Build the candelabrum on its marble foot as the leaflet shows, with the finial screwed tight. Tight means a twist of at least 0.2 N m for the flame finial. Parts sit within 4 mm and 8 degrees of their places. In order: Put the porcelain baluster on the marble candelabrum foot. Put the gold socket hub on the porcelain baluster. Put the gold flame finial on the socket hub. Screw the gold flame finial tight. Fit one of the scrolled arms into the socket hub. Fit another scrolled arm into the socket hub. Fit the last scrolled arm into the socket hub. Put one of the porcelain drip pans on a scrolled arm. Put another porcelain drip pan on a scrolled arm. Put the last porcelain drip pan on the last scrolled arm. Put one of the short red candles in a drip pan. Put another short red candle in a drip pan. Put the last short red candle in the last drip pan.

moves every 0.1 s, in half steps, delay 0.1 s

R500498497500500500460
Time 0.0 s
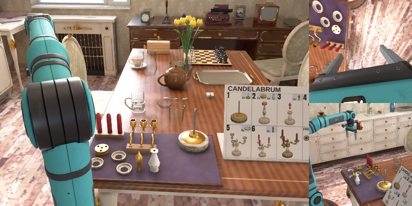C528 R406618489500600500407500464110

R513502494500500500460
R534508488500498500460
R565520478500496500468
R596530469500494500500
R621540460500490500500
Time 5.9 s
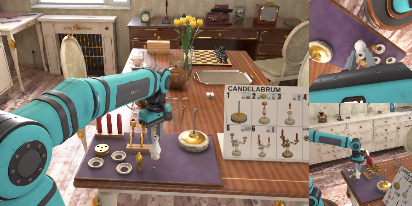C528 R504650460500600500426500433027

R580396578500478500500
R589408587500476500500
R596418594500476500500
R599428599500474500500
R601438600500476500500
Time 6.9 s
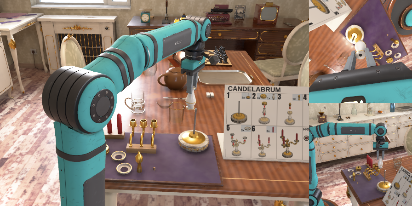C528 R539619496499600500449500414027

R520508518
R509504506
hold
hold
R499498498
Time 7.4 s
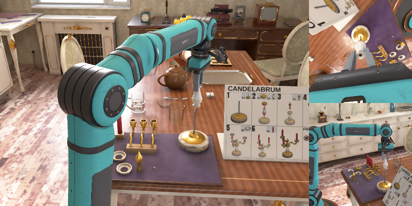C528 R544620501500600500451500413027

hold
R498498497
R498500497
R498504497
R498506497
R498506497
R498508497
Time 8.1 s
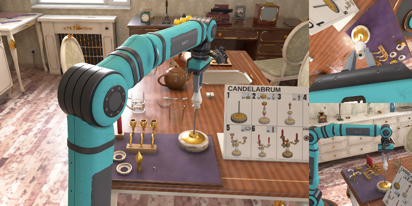C528 R544622501500600500451500413027

R498508497
R498510497
R498510497
R498510497
R498510497
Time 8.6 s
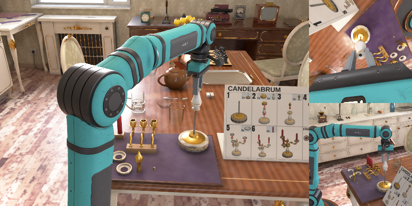C528 R544624501500600500451500413027

R498510497
R500510497
R500510497
R500508497
hold
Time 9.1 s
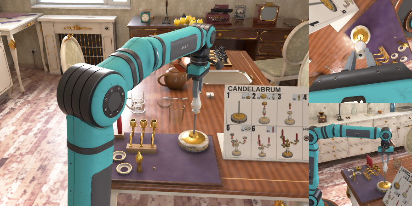C528 R544627501500600500451500413027

hold
hold
R498510497
R498524497
R498544497
R499560498
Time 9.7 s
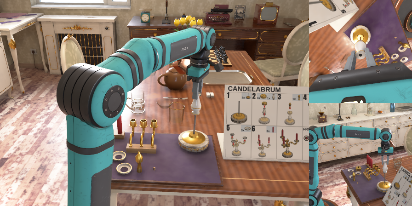C528 R544629501500600500451500413027

R499568498
R499572498
R499572496
R499570496
R500562497
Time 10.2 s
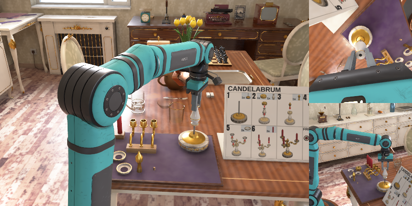C528 R544643501500600500451500413027

R499548498
R499532498
R499520498
hold
hold
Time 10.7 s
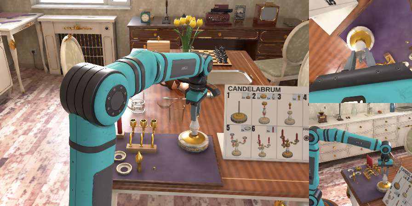C528 R544654501500600500451500413027

hold
R499498498500498500517
hold
hold
hold
